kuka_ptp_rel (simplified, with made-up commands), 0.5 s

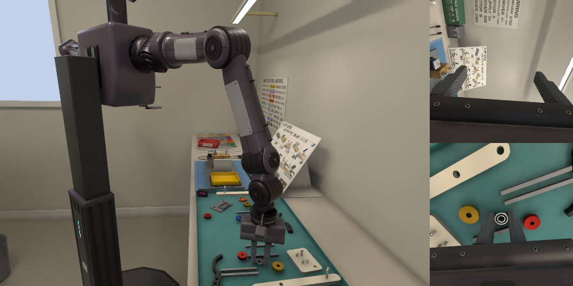R joints 51 94 -136 76 -5 17 53, 74 -650 878, 0 0 -100, -54 84 0, 21. L joints 27 104 -81 119 47 34 -13, 429 303 1241, 71 -71 0, 0 0 100, 110. Torso joints 930. Base. Camera -413 -919 1349, 72 65 -26, 67 -74 2

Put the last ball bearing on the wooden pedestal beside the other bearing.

R: PTP_REL {A1 -0.17, A2 -0.20, A3 -0.39, A4 -0.21, A5 1.04, A6 0.21, A7 0.41}
R: GRIP(13.9)
